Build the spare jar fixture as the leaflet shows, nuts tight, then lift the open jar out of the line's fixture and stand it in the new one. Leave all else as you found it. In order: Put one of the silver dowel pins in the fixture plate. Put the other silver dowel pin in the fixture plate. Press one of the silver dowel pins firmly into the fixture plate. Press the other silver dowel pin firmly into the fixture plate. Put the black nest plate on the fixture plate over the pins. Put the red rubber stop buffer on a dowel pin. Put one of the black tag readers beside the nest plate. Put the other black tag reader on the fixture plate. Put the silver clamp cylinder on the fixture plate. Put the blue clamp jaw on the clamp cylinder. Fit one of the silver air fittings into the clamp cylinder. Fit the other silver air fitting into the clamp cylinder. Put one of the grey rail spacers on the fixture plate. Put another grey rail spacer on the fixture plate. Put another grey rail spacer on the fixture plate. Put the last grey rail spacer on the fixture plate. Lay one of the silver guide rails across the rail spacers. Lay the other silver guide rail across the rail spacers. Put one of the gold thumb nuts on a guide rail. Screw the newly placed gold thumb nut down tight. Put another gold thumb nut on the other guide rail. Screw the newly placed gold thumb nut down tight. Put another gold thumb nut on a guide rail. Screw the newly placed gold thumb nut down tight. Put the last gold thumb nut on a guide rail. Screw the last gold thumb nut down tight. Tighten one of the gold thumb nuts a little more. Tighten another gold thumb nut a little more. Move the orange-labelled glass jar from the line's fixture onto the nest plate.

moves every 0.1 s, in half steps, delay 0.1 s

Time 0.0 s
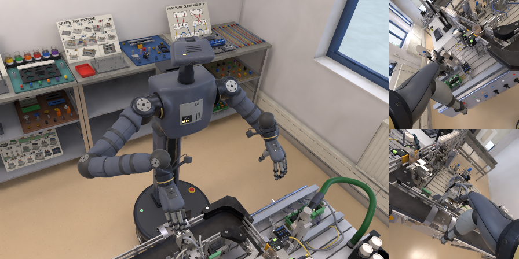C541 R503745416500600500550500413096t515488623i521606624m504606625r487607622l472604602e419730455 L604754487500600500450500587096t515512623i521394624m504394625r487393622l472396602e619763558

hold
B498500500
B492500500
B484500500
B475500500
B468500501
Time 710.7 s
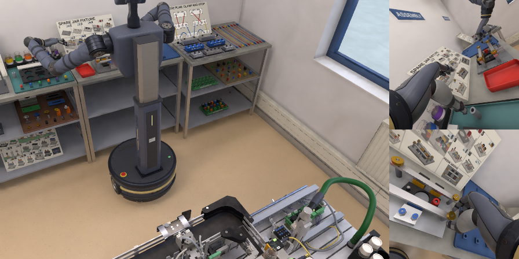C541 R390789787499600500455500589017t514525625i516570625m507545569r490542562l478541556e461706808 L287775760533586538444550434096t515512623i521394624m504394625r487393622l472396602e310760675

Rt484507500i516493500
Rt489508500i510492500
Rt498509499i502491499
Rt506511499i496490498
Rt509511499i494489498
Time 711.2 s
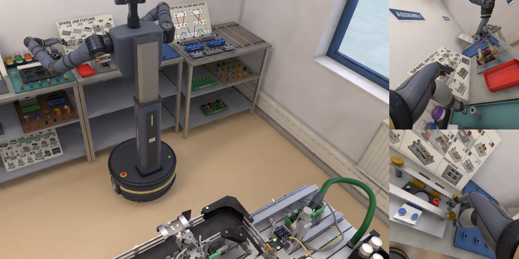C541 R390789787499600500455500589002t501535625i530560625m506545569r490542562l478541556e461706808 L287775760533586538444550434096t515512623i521394624m504394625r487393622l472396602e310760675

Rt509506500i495493498
Rt509505500
Rt510505499i495494497
Rt510505498i494494497
Rt511506498i493494497
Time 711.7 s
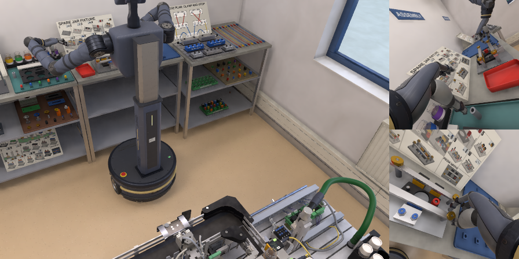C541 R390789787499600500455500589005t505533625i526562626m506545569r490542562l478541556e461706808 L287775760533586538444550434096t515512623i521394624m504394625r487393622l472396602e310760675

Rt511507497i493493497
Rt511508497i494492497
Rt510509497i495491497
Ri497491498
Rt504499500i498502500
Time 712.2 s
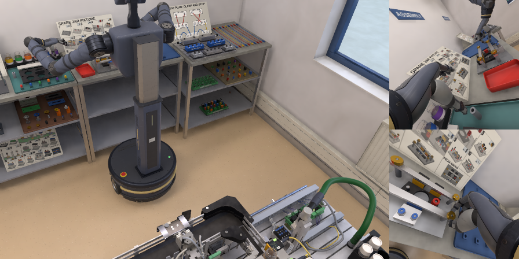C541 R390789787499600500455500589010t515529625i516564625m506545569r490542562l478541556e461706808 L287775760533586538444550434096t515512623i521394624m504394625r487393622l472396602e310760675

Rt502496500i499505500
hold
Rt495497500i504503500
Rt488501500i510499500
Rt484505500i515495500
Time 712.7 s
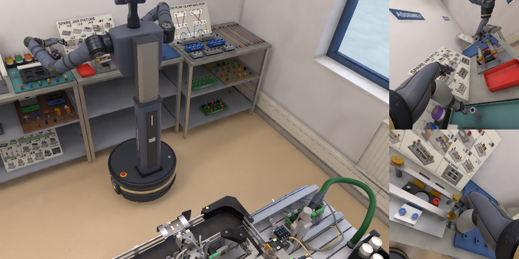C541 R390789787499600500455500589017t512525625i519569625m506545569r490542562l478541556e461706808 L287775760533586538444550434096t515512623i521394624m504394625r487393622l472396602e310760675

Rt486508500i513493500
Rt494509500i506492500
Rt503510500i498490499
Rt508511499i494489497
Rt509507500i494492498
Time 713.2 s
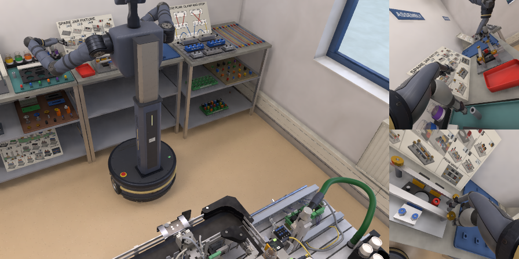C541 R390789787499600500455500589001t501536625i529559625m506545569r490542562l478541556e461706808 L287775760533586538444550434096t515512623i521394624m504394625r487393622l472396602e310760675

hold
Rt509505499i495494498
Rt510505498i495494497
Rt511506498i494494497
Rt511506498i493493497
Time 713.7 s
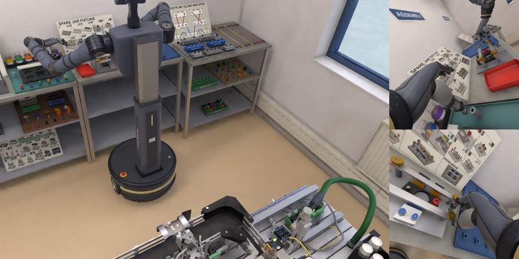C541 R390789787499600500455500589006t506532625i525562626m506545569r490542562l478541556e461706808 L287775760533586538444550434096t515512623i521394624m504394625r487393622l472396602e310760675

Rt511508497i493493497
Rt510509497i494492497
Rt509510497
Rt504500500i497501500
Rt503497500i499503500
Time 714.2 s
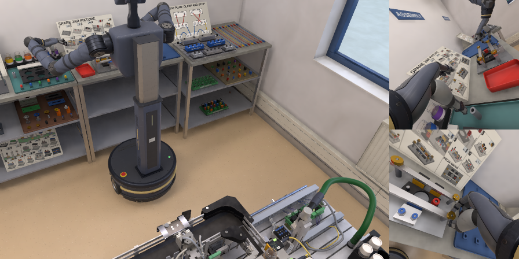C541 R390789787499600500455500589011t515529625i516565625m506545569r490542562l478541556e461706808 L287775760533586538444550434096t515512623i521394624m504394625r487393622l472396602e310760675

Rt502496500i499505500
Rt498497500i501504500
Rt491499500i508501500
Rt485503500i514496500
Rt484507500i515493500
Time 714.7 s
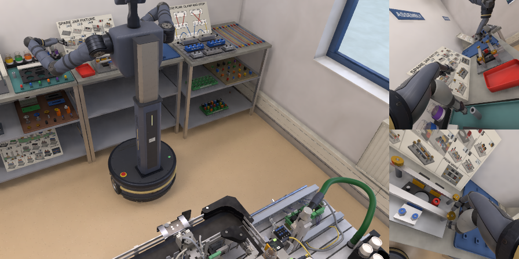C541 R390789787499600500455500589016t509526625i523568626m506545569r490542562l478541556e461706808 L287775760533586538444550434096t515512623i521394624m504394625r487393622l472396602e310760675

Rt491509500i509492500
Rt500510499i501491499
Rt507511499i495489498
Rt508510499i493490497
Rt509505500i495493498
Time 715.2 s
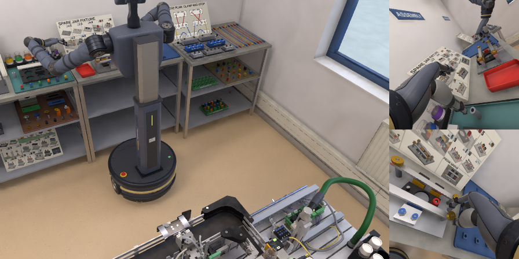C541 R390789787499600500455500589001t501536625i529559626m506545569r490542562l478541556e461706808 L287775760533586538444550434096t515512623i521394624m504394625r487393622l472396602e310760675

Ri495494498
Rt510505499i495494497
Rt510506498i493494497
Rt511506498i493494497
Rt511507497i493493497
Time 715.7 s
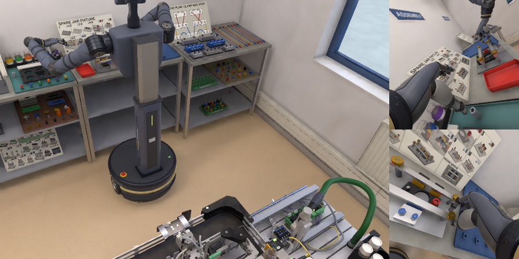C541 R390789787499600500455500589007t507532625i523563626m506545569r490542562l478541556e461706808 L287775760533586538444550434096t515512623i521394624m504394625r487393622l472396602e310760675

Rt510508497i494492497
Rt509510497
hold
Rt503498500i498502500
Rt502496500i498505500
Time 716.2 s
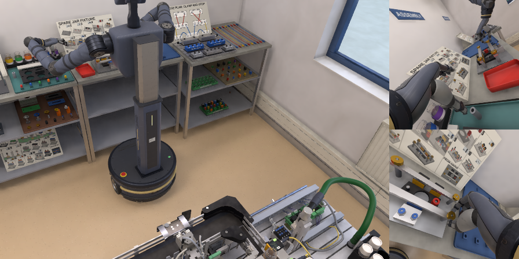C541 R390789787499600500455500589011t515529625i516565625m506545569r490542562l478541556e461706808 L287775760533586538444550434096t515512623i521394624m504394625r487393622l472396602e310760675

Rt500495500i499505500
R500500500t494498500i505503500
Rt487502500i512498500
Rt484506500i516494500
Rt488508500i512492500
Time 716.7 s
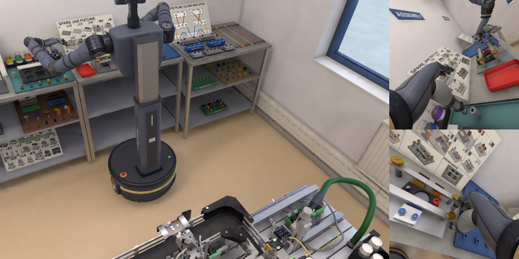C541 R390789787499600500455500589014t505527625i526567626m506545569r490542562l478541556e461706808 L287775760533586538444550434096t515512623i521394624m504394625r487393622l472396602e310760675

Rt496509499i504492499
Rt505511499i497490498
Rt509511499i494489498
Rt509506500i495492498
Ri495493498
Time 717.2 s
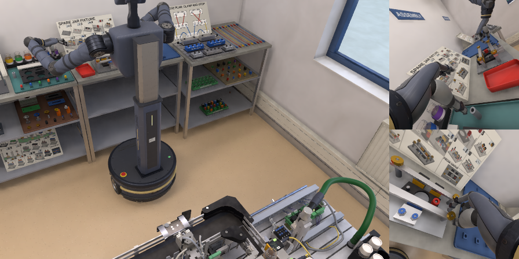C541 R390789787499600500455500589001t502536625i529559626m506545569r490542562l478541556e461706808 L287775760533586538444550434096t515512623i521394624m504394625r487393622l472396602e310760675

Rt509505499i494494497
Rt510505499i494494497
Rt511506498i493494497
Rt511507498i493493497
Rt511508497i493492497
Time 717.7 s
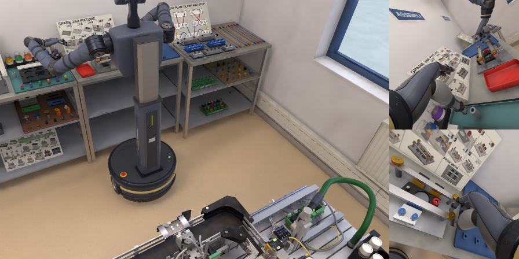C541 R390789787499600500455500589008t508531625i522563626m506545569r490542562l478541556e461706808 L287775760533586538444550434096t515512623i521394624m504394625r487393622l472396602e310760675

Rt511509497i495491497
hold
Rt504500500i498501500
Rt502497500i498504500
Rt502496500i499505500
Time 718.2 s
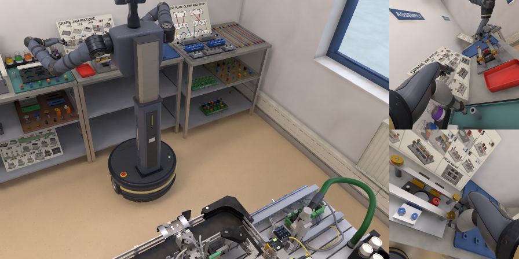C541 R390789787499600500455500589013t516528625i515566625m507545569r490542562l478541556e461706808 L287775760533586538444550434096t515512623i521394624m504394625r487393622l472396602e310760675

Rt497497500i503503500
Rt490500500i510500500
Rt484504500i514496500
Rt485508500i514493500
Rt492509500i507492500
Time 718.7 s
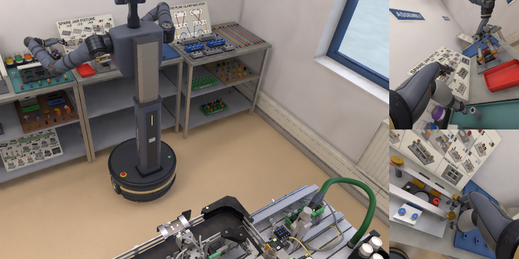C541 R390789787499600500455500589012t502528625i529565626m506545569r490542562l478541556e461706808 L287775760533586538444550434096t515512623i521394624m504394625r487393622l472396602e310760675

Rt501510500i499491499
Rt507511499i494489498
Rt510507500
Ri495493498
Rt509505499
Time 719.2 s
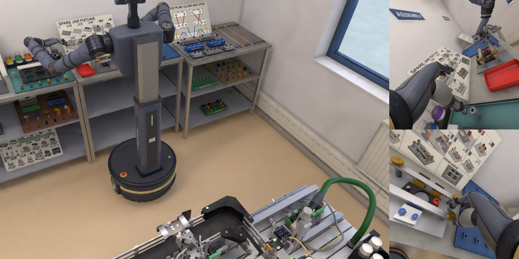C541 R390789787499600500455500589002t503535625i528560626m506545569r490542562l478541556e461706808 L287775760533586538444550434096t515512623i521394624m504394625r487393622l472396602e310760675

Rt509506499i494494497
Rt510506498i494494497
Rt511506498i493493497
Rt511507497i493493497
Rt511509497i494492497
